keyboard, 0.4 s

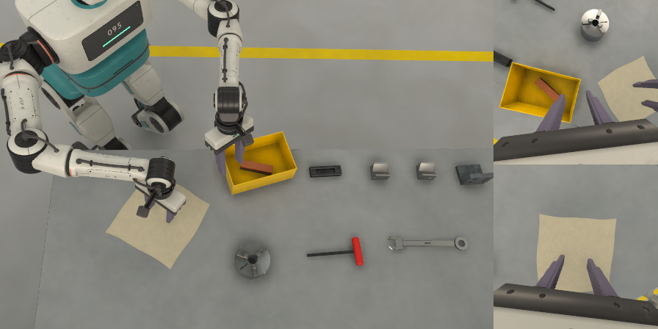R -139 1255 373, -9 99 -7, -83 -4 56, 57. L 55 1187 496, 7 97 -23, -76 -10 -64, 52. Camera 1306, 8 92 38, 100 -8 0

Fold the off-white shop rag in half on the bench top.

R> a9 r2 s15 i6 q1 l4 z3 L> a34 f8 s14 k4 e16 j1 z7
